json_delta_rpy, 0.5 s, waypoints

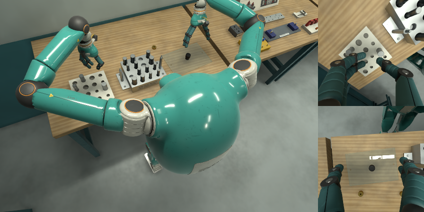R 371 -273 1047, -34 1 -94, 2 100 0, 126, tips 0 -75 146, 12 74 147, -12 74 147. L 419 293 1034, 0 0 -100, -71 -70 0, 24, tips 0 21 145, 12 -20 146, -12 -20 146. Base. Camera -211 302 1771, 37 -26 -89, -43 -90 8

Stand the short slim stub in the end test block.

{"right": {"position": {"x": -0.1, "y": 0.0, "z": 0.1}, "index": {"index_x": 0.0, "index_y": -0.1, "index_z": 0.0}, "middle": {"middle_x": 0.0, "middle_y": -0.1, "middle_z": 0.0}}, "left": {"position": {"x": 0.0, "y": 123.9, "z": -54.2}, "rotation": {"roll": 0.2, "pitch": 0.0, "yaw": 0.0}, "thumb": {"thumb_x": 0.0, "thumb_y": -0.7, "thumb_z": 0.0}, "index": {"index_x": 0.0, "index_y": 0.0, "index_z": -0.1}, "middle": {"middle_x": 0.0, "middle_y": 0.6, "middle_z": -0.1}}}
